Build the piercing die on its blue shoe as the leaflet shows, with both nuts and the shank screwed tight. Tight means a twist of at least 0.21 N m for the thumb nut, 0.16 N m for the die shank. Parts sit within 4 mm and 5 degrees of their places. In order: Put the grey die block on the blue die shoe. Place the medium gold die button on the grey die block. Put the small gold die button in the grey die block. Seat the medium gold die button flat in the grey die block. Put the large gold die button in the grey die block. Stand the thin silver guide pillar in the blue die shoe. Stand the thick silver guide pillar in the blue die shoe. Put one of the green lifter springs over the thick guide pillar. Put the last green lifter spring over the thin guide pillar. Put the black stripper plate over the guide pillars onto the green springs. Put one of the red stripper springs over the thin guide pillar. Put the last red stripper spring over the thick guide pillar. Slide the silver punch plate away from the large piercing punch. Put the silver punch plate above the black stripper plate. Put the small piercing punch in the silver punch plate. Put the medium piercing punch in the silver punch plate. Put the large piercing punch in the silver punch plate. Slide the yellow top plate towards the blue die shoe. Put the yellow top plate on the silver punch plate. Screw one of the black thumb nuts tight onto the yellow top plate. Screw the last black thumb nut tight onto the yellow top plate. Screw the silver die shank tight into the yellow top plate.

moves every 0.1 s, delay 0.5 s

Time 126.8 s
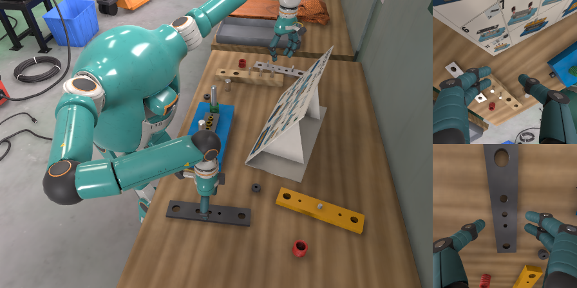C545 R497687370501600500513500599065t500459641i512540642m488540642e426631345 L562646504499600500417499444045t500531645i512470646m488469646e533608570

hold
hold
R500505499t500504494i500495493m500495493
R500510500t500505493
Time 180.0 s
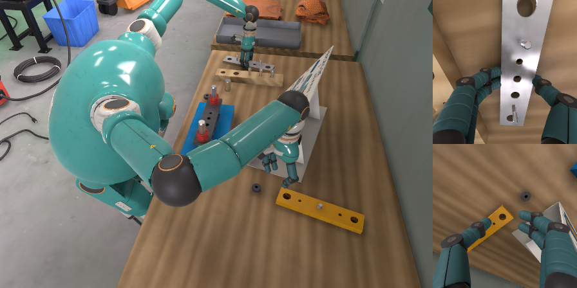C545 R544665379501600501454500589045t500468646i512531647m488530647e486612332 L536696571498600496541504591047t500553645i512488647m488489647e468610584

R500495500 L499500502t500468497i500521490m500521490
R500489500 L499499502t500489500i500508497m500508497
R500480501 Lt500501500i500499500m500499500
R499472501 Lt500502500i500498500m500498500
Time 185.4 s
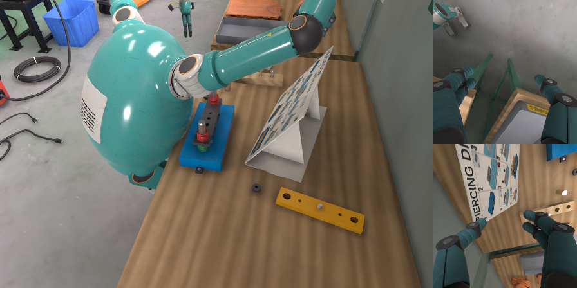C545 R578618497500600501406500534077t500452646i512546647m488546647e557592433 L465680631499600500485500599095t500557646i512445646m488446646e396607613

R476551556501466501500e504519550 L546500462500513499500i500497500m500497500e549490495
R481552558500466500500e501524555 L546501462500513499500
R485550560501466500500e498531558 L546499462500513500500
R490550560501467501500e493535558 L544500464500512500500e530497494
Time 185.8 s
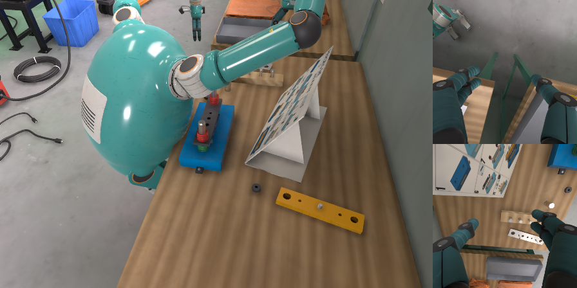C545 R564633516499600500400499490090t500446646i512553647m488553647e561595447 L482681617499600500502500600084t500553646i512451647m488451647e413602614

R494550558501469500500e486534555 L540500467499511500500e542502487
R497545550501474500500e483530548 L533501472499509500500
R500538539501479500500 L526501478500508500500
R502526527501486499500 L517504485500505499500
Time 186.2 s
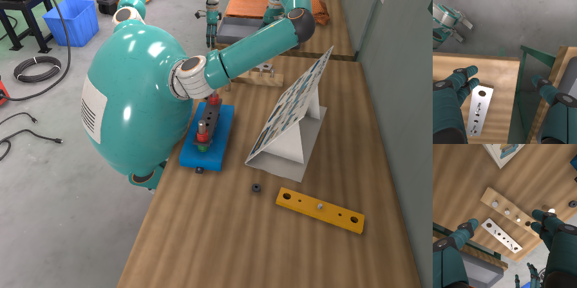C545 R555652538499600499415499448090t500446646i512553647m488553647e561602464 L499681602499600500519500598090t500554646i512447647m488448647e430599612

R502516517501492499500 L511507491500503499500
R502507508501496499500
L501502499
hold
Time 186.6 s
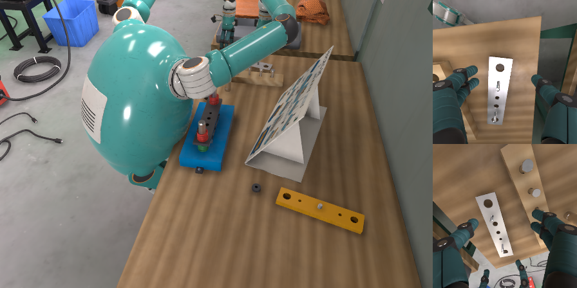C545 R552675564498600499450498414090t500446646i512553647m488553647e554619492 L518681587499600500536501593090t500554646i512447647m488447647e451599605

hold
hold
hold
R501504500t500506500i500496500m500492500 L500503500t500493500i500508500m500504500
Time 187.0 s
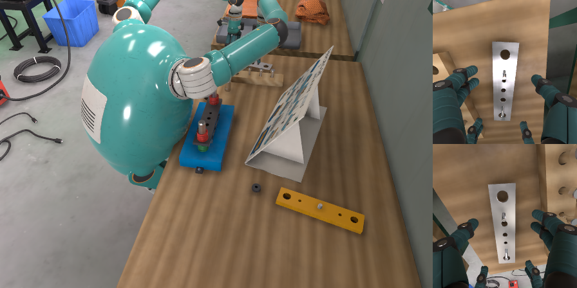C545 R552681571499600499460499408090t500446646i512553647m488553647e551622497 L522683583499600500540501592090t500554646i512447647m488447647e455601604

R501508500m500491500 L500508500i500509500
R501514500i500496500m500496500 L500514500t500495500i500504500m500504500
R501518501501501500500i500496500m500496500 L500518500i500504500m500504500
R501521500i500496500 L500520500m500504500
R501519500t500501500i500496500 L500519500t500499500m500504500
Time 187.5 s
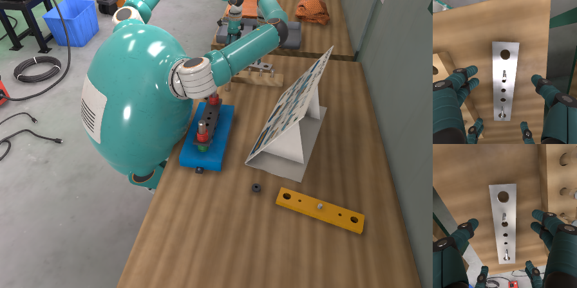C545 R552681571499600500460499408090t500446646i512553647m488553647e552622496 L522683583499600500540501592090t500554646i512447647m488447647e455601604

R500516500t500503500i500496500 L500515501t500497500m500504500
R499510500t500504500 L500511500t500500499i500500499m500500499
R499505500t500507500i500495500m500494500 L500505500t500493500i500506500m500505500
Rt500501500i500499500m500499500 Lt500498500i500501500m500501500
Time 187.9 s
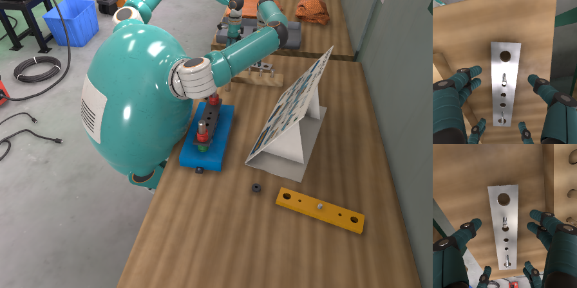C545 R553687571499600500459500409079t500451646i512548647m488546647e552626496 L522689583499600500540501592078t500548646i512454647m488452647e456604605

Rt500506499i500494499m500494499 L500500500t500493500i500506500m500506500
Rt500498500i500501500m500502500 Lt500501500i500498500m500499500
Rt500503500i500496500m500496500 Lt500497500i500504500m500504500
R500501500t500505500i500495500m500495500 L500501500t500495500i500505500m500505500
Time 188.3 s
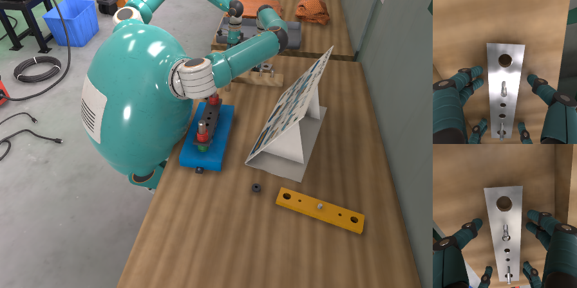C545 R553693571499600501459500409074t500454646i512544647m488544647e553629496 L522695583499600500540501592074t500547646i512456647m488456647e457606605

R500502499t500505500i500495500m500495500 L500502500t500495500i500505500m500505500
R500502499t500505500i500495500m500495500 Lt500495500i500505500m500505500
Rt500505500i500495500m500495500 Lt500495500i500505500m500505500
Rt500505500i500495500m500495500 Lt500495500i500505500m500505500
Rt500505500i500495500m500495500 L500501501t500495500i500505500m500505500
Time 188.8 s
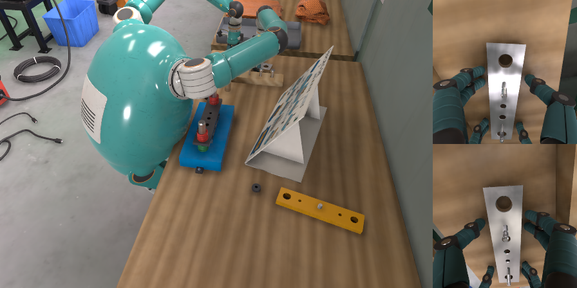C545 R553694571499600501459500409065t500458646i512540647m488540647e553629496 L522695583499600500540501592066t500542646i512460647m488459647e458607605

Rt500499500i500495500m500495500 Lt500500499i500505500m500505500
Rt500506499i500496499m500495499 Lt500499500i500501500m500501500
Rt500520495i500486497m500486497 L500501501500500500500t500486497i500510498m500510498
Rt500533489i500477494m500477494 Lt500472491i500519495m500519495
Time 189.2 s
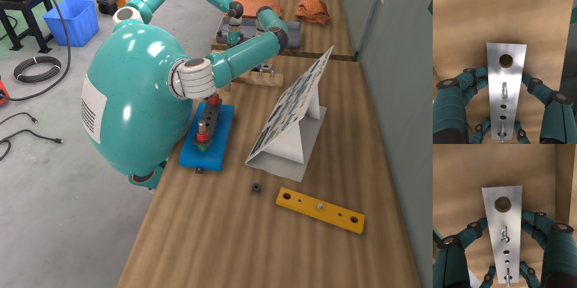C545 R553694571499600500459500409055t500463646i512536647m488535647e553629496 L522696583499600500540501592056t500537646i512464647m488464647e458607605

Rt500535486i500474492m500474492 Lt500464486i500527492m500527492
Rt500535486i500473492m500472491 Li500527492
Ri500472492 Li500528492m500528492
hold
hold
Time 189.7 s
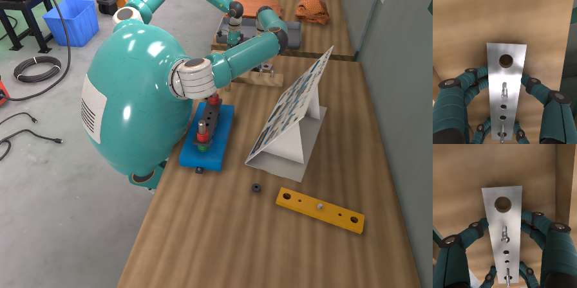C545 R553694571499600501459500409049t500466645i512532646m488532646e553629496 L522696583499600499540501592049t500533645i512467647m488467646e458607605

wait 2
R500499500e500495499 L500498500
R500496500 L500495500
R500491500 L500490500
R500484499 L500483499
R499477497501501499500 L499477497500502500500
R497472493500503499500 L498472495500503500500
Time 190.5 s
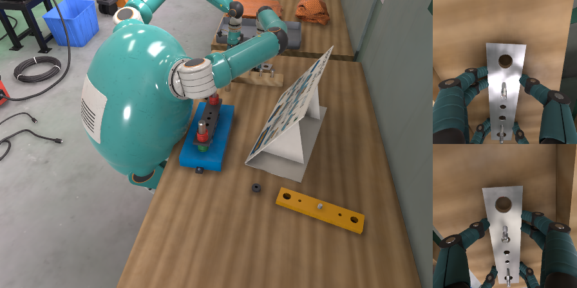C545 R553694571499600500459500409048t500467645i512532646m488532646e553629496 L522696583499600499540501592048t500532645i512467646m488467646e458607605

R494469488500505500500 L496469493500505500500
R492468484500506500500 L495467491500507500500
R490468479500509500500e509478480 L494468487500508500500e493482495
R488469474500511500500e510478475 L493469484500510500500
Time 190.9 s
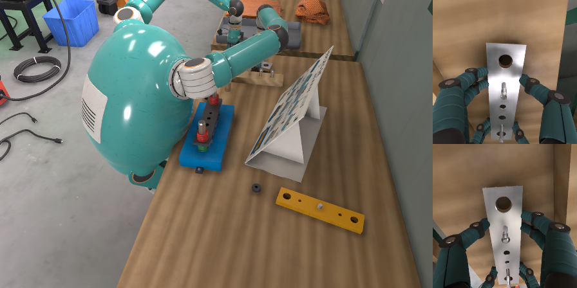C545 R553690571499600501459500409048t500467645i512532646m488532646e553626495 L522692583499600499540501591047t500532645i512467646m488467646e456605605

R485472469500512500500e510479472 L492472481500513500500
R483475466500514500500e510482470 L492476479500514500500
R483480465500515500500e509484470 L493480478500514501500
R483486466500514501500e508488473 L494486478500514501500
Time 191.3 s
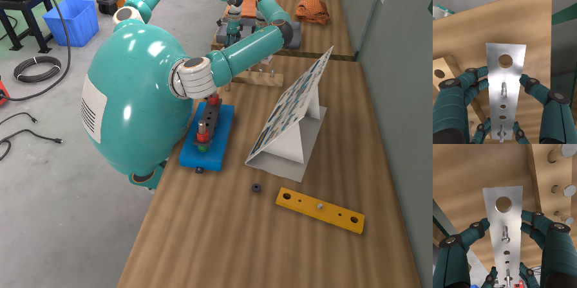C545 R550678565500600501452500412048t500467645i512532647m488532646e556618489 L520679580499600499548501588047t500532645i512467646m488467646e453598604

R485490470500512501500e505490476 L495490480500513500500
R487494474499511500500e504492480 L496495482499511500500
R490496480499509500500e502492484 L497497486499508500500
R492498485500506501500 L497498489500506500500
